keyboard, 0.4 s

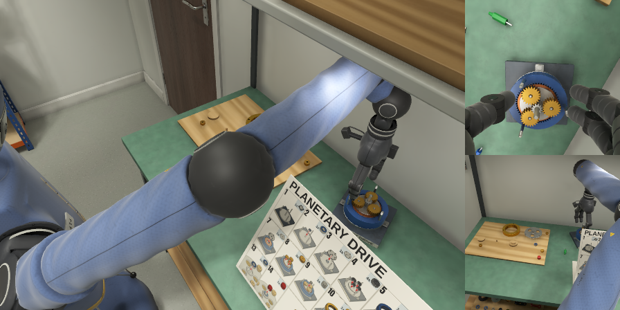R 332 718 606, 0 100 0, 61 0 79, 70, tips 0 -47 177, 15 45 178, -15 45 178. Base. Camera 844, -1 71 71, 100 2 0

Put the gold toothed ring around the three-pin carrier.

> a28 f5 w41 q2 z54 thumb 0 -16 0 index 0 16 0 middle 0 15 0
